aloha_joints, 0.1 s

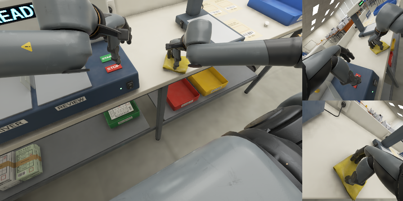R joints 10 96 -30 127 44 -52 78, 527 -366 819, 3 5 -100, 95 -31 1, 54, tips 17 11 123, 27 82 125, 6 82 124, -16 82 121. L joints 105 49 -86 124 59 -53 75, 485 -132 991, 13 -12 -98, -75 64 -17, 64, tips 17 -7 123, 27 -87 125, 6 -87 125, -13 -40 67. Torso joints 530. Head -28 56. Camera 113 -33 1273, 50 -26 -83, -47 -88 0
[1.827, 0.857, -1.509, 2.170, 1.027, -0.918, 1.309, 0.66, 0.017, -0.007, 0.123, 0.027, -0.087, 0.125, 0.006, -0.087, 0.125, -0.013, -0.040, 0.067, 0.178, 1.675, -0.526, 2.222, 0.762, -0.915, 1.364, 0.56, 0.017, 0.011, 0.123, 0.027, 0.082, 0.125, 0.006, 0.082, 0.124, -0.016, 0.082, 0.121, 0.530, -0.489, 0.976]

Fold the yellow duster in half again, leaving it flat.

[1.827, 0.856, -1.509, 2.169, 1.027, -0.917, 1.309, 0.66, 0.017, -0.006, 0.124, 0.028, -0.087, 0.125, 0.006, -0.087, 0.125, -0.013, -0.041, 0.066, 0.188, 1.636, -0.528, 2.251, 0.716, -1.069, 1.522, 0.57, 0.016, 0.011, 0.124, 0.026, 0.082, 0.125, 0.006, 0.083, 0.124, -0.016, 0.082, 0.121, 0.530, -0.487, 0.975]
